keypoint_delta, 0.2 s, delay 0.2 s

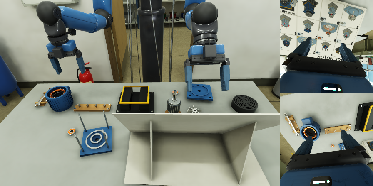R -315 343 603, 0 100 0, 100 0 -5, 94. L 183 308 395, -3 73 -68, 100 0 -5, 94. Camera 525, -4 63 78, 100 6 0

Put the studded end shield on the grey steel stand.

R506500488504500499495500502 L498499506500506505500506505
